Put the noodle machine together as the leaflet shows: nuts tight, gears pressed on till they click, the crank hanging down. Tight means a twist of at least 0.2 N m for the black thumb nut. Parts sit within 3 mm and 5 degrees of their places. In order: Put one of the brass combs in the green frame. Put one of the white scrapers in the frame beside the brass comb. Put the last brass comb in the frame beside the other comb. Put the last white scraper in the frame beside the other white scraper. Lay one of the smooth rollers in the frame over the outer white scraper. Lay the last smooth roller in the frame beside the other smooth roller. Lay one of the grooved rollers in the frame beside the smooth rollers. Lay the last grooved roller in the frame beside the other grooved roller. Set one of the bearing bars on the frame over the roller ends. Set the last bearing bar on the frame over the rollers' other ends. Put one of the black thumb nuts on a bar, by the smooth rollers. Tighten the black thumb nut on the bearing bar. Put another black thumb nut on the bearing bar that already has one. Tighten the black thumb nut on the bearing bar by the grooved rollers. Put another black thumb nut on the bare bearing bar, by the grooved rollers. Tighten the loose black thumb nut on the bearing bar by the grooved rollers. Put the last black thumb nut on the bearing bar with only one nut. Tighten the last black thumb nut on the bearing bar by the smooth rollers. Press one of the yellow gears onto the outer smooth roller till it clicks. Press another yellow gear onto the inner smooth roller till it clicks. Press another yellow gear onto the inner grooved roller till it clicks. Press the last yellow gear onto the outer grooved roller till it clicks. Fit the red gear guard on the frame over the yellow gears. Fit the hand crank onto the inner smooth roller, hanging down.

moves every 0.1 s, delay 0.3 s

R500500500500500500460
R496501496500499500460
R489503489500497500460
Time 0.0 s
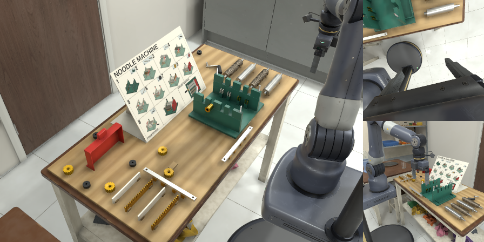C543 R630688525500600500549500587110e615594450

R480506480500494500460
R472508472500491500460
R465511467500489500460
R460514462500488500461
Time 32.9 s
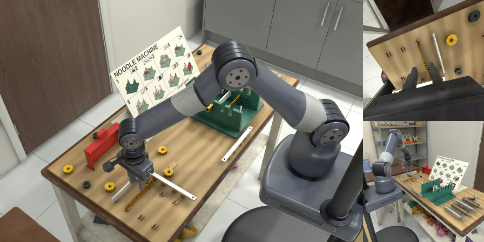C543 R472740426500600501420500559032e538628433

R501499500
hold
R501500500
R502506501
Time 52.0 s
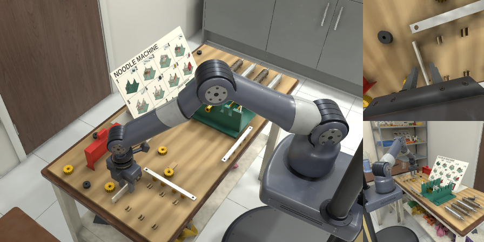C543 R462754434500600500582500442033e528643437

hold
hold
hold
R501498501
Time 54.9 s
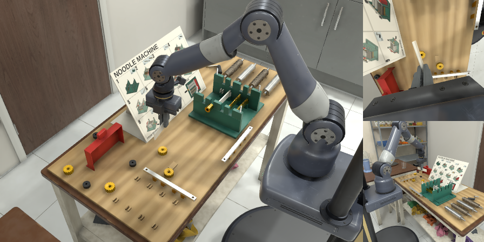C543 R496720482499600499591500458004e560608461

R536492548500496500500
R537492548501496500500
R537493548501496500500
R536493548500496499500
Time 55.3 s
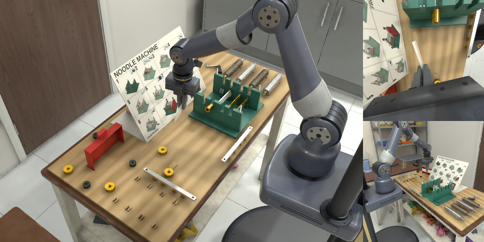C543 R512717502499600499593500464004e569606469

R534493547500496499500
R531496544501496500500
R529501539501496500500
R524509530500497499500
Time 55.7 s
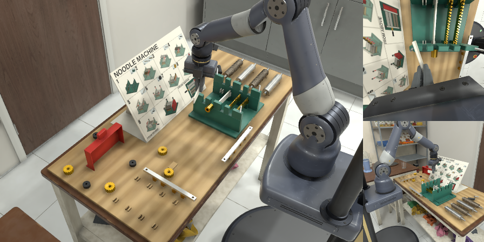C543 R527714523500600499595500470004e577605477

R518515522500497499500
R511519514501498500500
R505519506
R502515501
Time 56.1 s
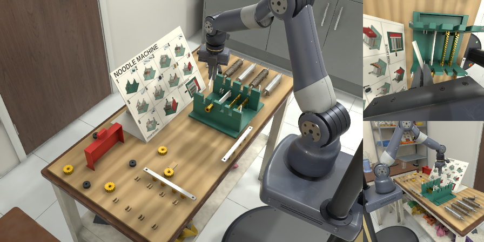C543 R539716539500600499597499475004e579608485

R501509500500499500500
R501503500
hold
hold
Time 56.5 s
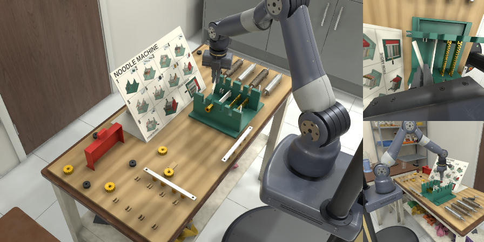C543 R541724541500600500597500476004e578611488

R500500499
hold
R500500498
R500500498
hold
R500500499
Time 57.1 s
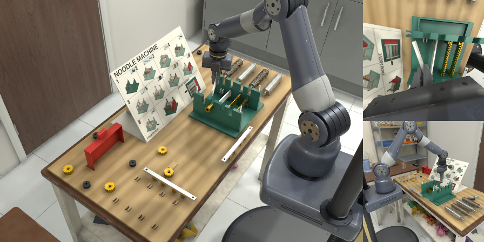C543 R541724541500600500597500477004e578611488

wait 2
R501499500
R502501501
R501510502501502500500
R501519501501505500500
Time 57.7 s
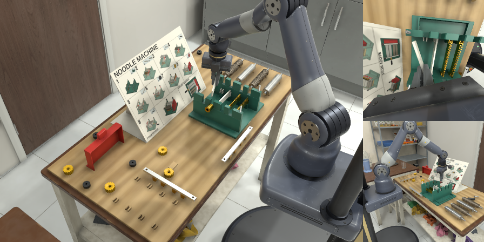C543 R541724541500600500597500477004e578611488

R500525500500511500500
R500525500500517500500
R500518500500519500500
R501510500500517501500
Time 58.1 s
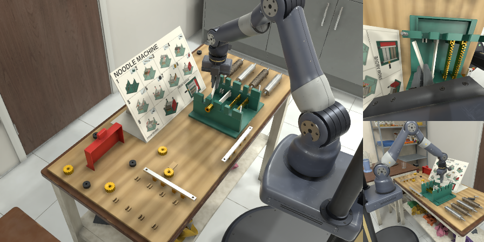C543 R541732541500600500595500469004e576614491

R501506500501513501500
R501506500500510500500
R500506499
R500504500
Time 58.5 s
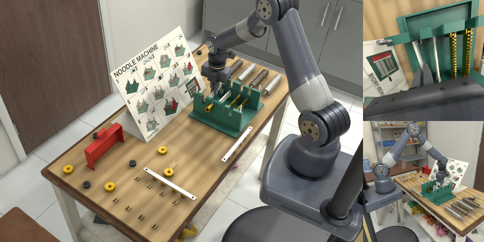C543 R541738542500600500584500446004e574617494

R501502499
R501502499
R502502499
R502503498
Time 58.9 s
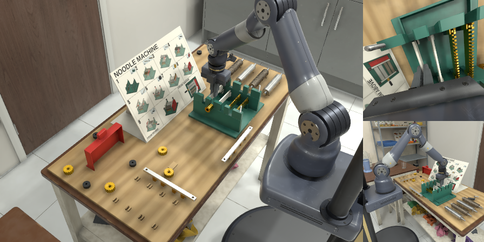C543 R541740542500600500582500442004e573618495

R503503498
hold
R503504498500500499500
hold
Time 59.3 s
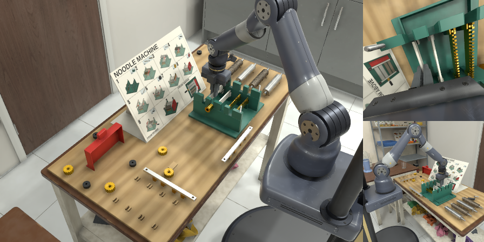C543 R541740542499600500582501442004e574618495

R502501499
R501502499
R501504500
R501506500
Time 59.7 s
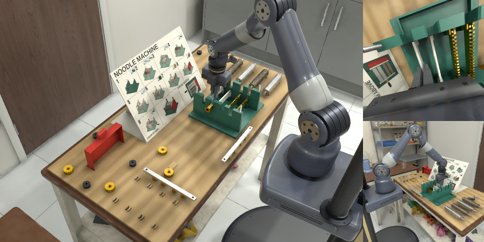C543 R541741541500600500582500442004e573619495

R501506500
R500505500
R500503500
hold
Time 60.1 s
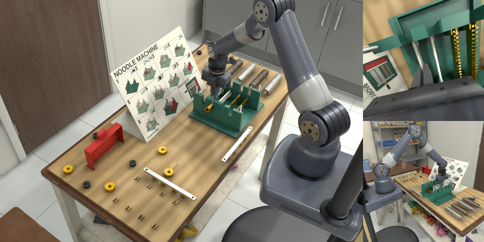C543 R541743541500600500582500442004e573620496

hold
R501501499501500500514
R501501499501500500511
hold
R500499500
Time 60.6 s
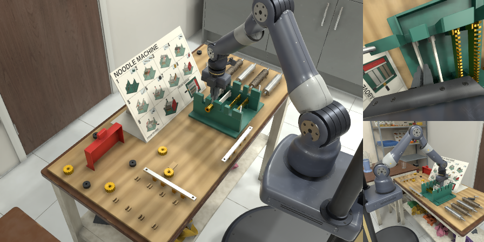C543 R541744541500600500582500442006e572621497

R500494500
R500485500
R500474500
R500465501
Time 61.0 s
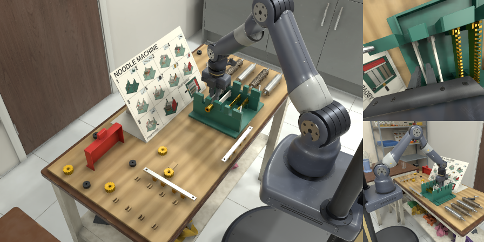C543 R541744542500600500582500442015e572620496

R503463501
R508467502
R520476504499500500539
R534485507
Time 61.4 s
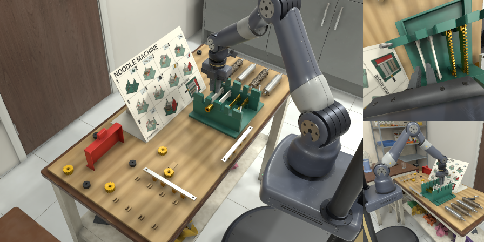C543 R542730542500600501582500442015e577613491

R545494513
R551500522
R547503533
R537505544
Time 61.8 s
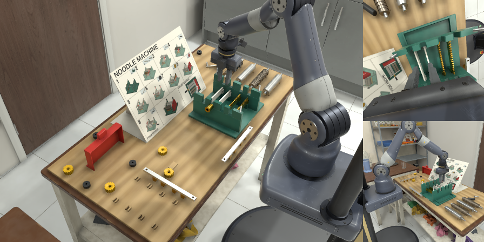C543 R555723545500600500582500442035e585609489

R528505552
R521505555
R518505555
R516507554
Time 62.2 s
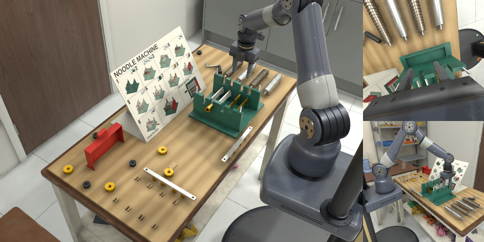C543 R572725563500600499582500442054e592615500

R514511550501501500500
R513516543
R510520532
R506524519
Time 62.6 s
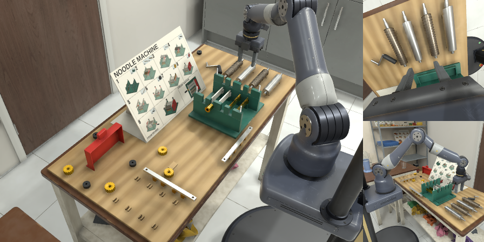C543 R579728587500600499582500442054e595630514

R502521508
R500514502
R500507500
R500503499
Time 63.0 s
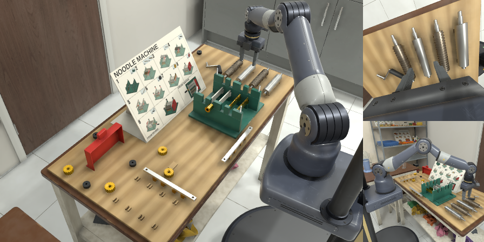C543 R582738596500600499581500442054e596642522

hold
R500499499
hold
hold
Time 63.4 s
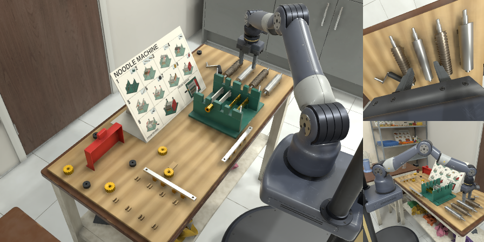C543 R582740597500600500581500442054e596643522

hold
hold
R500498499
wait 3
R501508499
R502518498
R502524498
R501524499
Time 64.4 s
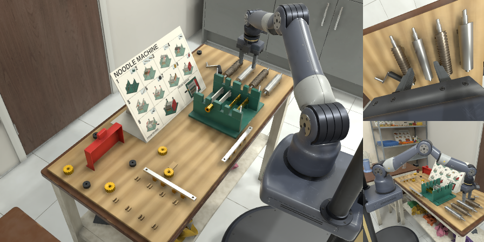C543 R582740597500600500581500442054e596644523

R501521499
R500515500
R500507500
R500501499
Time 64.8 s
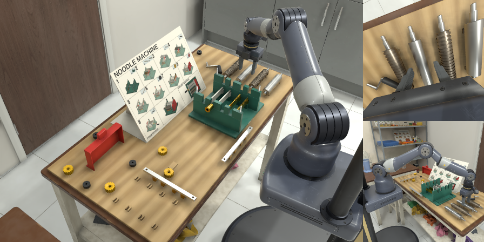C543 R583751596500600500581500442054e596649525

hold
R500499499500499500460
R500499499500499500460
R500499499500500500460
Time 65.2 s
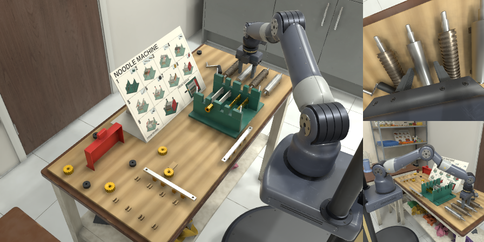C543 R583754597500600500581500442054e596651526

R500499499500500500460
hold
hold
R501496499
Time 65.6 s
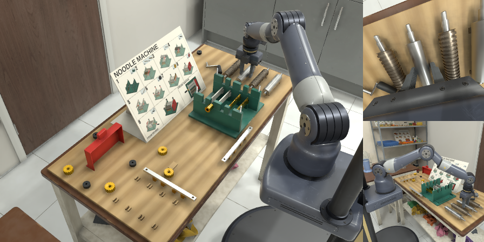C543 R583754597500600500582500442034e595651526

R500490499
R500485500
R500484500
R501486499
hold
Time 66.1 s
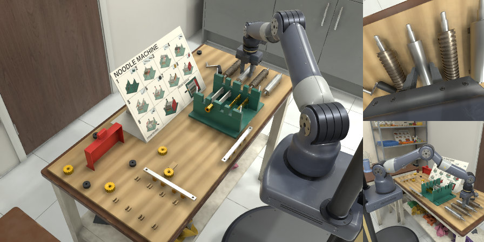C543 R583752596500600499582500442034e596649525

hold
hold
hold
R500488500
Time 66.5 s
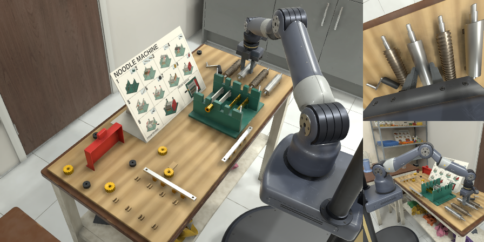C543 R583748596500600499582500442034e596647524

R500477499
R498463495
R494456489
R485452479
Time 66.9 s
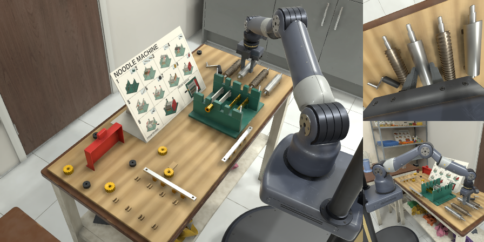C543 R583744597500600500582500442034e596645523

R477456467
R470466458
R467477453
R465482451
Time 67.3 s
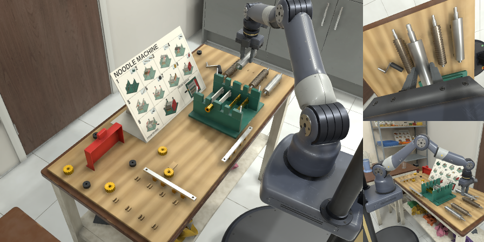C543 R577726588500600500582500442034e594630514

R465483451
R466484452
R467484453
R469488457
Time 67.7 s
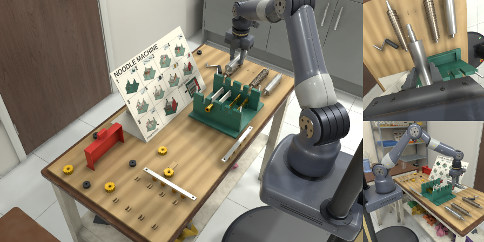C543 R561718568500600500582500442034e588616500

R471494461
R475503466
R482510473
R490515484
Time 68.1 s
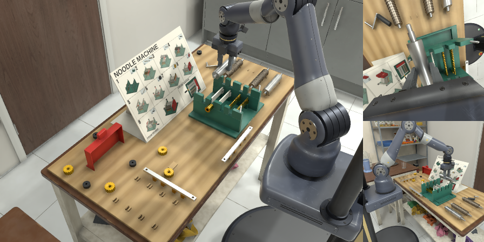C543 R547714549500600500582500442034e583609488

R496517493
R500514498
R500508499
R501502500
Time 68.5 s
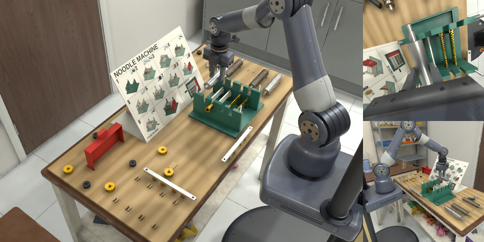C543 R542720542500600500582500442034e579609487

R501499500
hold
hold
R500500500
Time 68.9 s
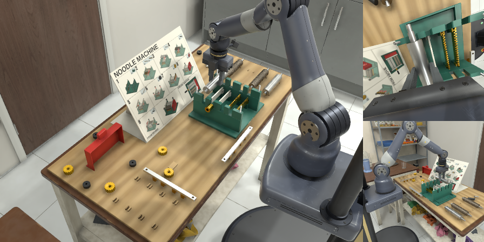C543 R542723542500600500582500442034e579611488

R500502500
R501503500
R501502500
R500501500
R499499499
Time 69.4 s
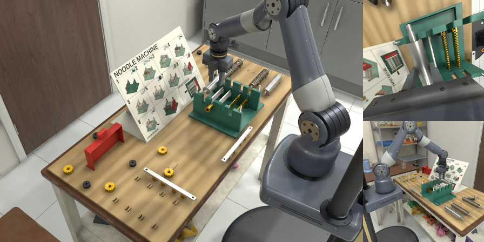C543 R541725542500600500582500442034e578611489

R499499497
hold
R500501499
R501503500
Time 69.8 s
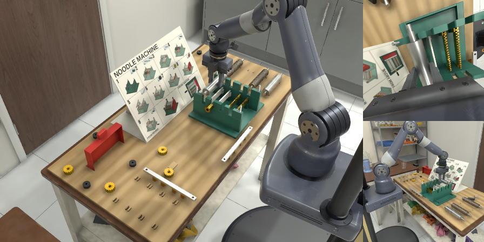C543 R541726542500600500582500442034e578612489

R501507500
R501509500
R501509500501500500500
R501510500
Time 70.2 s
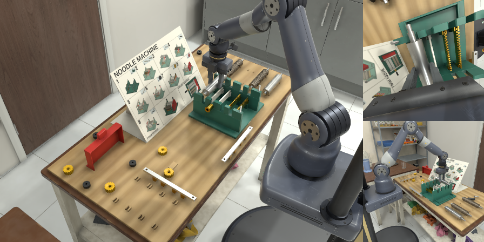C543 R541727542500600499582500442034e577613490

R500510500
R500509500
R500506500
R500504500
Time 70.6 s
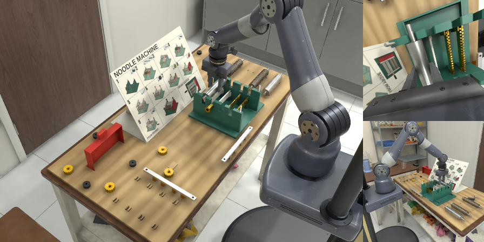C543 R541733542500600500582500442034e575615492

hold
hold
R500498500
hold
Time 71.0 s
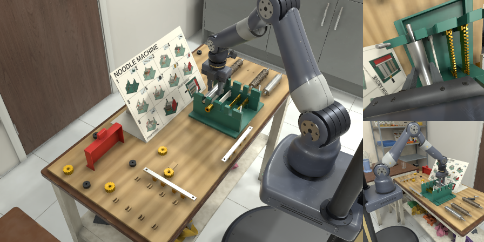C543 R541736542500600500582500442034e575616493

R500500500500500500514
R500500500500500500506
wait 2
R501498499
R501490499
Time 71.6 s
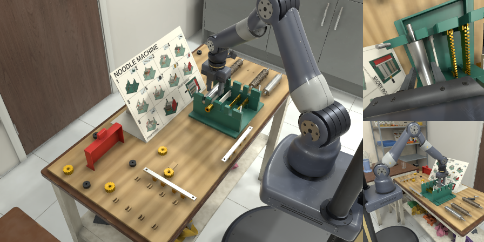C543 R541736542500600500582500442040e574617493

R501481499
R501473499
R501471500
R507475503
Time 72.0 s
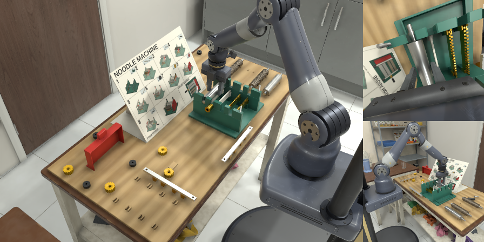C543 R541733542500600500582500442040e576615492

R515483507500500500515
R527492513
R539499519
R548503524
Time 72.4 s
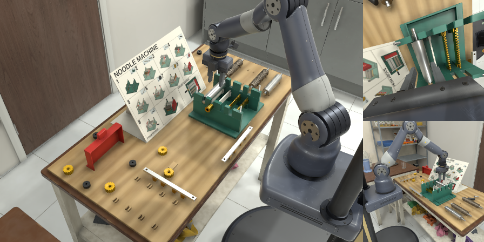C543 R543723543500600501582500442040e580610488

R553505527
R555505528
R555505527
R555504527
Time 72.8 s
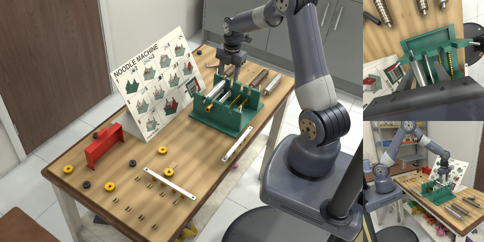C543 R560722551500600500582500442055e589610493

R553504527
R552506527
R549508526
R544514523
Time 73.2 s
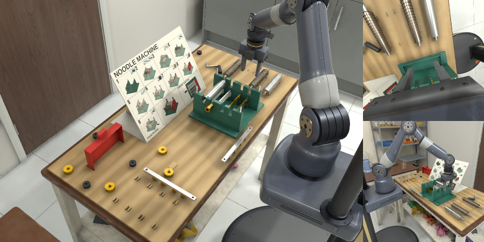C543 R585725563500600500582500442055e600613500

R536519519500501500500
R524523513
R512524507
R504520502
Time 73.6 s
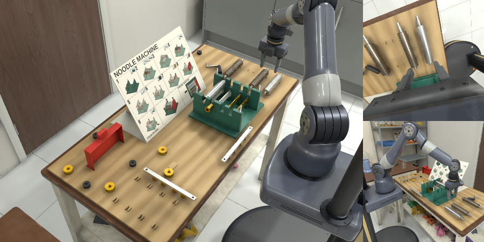C543 R605730574500600500582500442055e609620508

R501512500
R500505499
hold
R500500499
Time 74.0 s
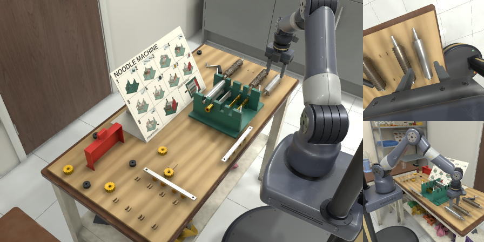C543 R610739577500600500581500442055e611626513

hold
R500501499
R500508499
R499516499
R499521499
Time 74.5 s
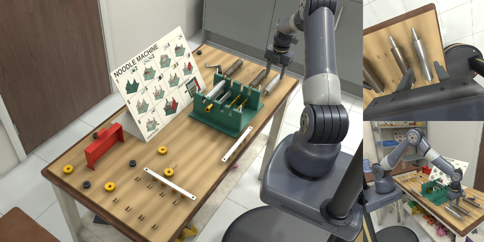C543 R610740577500600500581500442055e611626513

R500523500
R500520500
R500515499
R500507499
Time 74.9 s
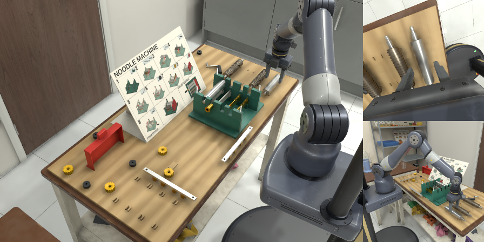C543 R610748577500600500581500442055e610631517

R500502499
hold
R500499499500499500460
R500499499500499500460
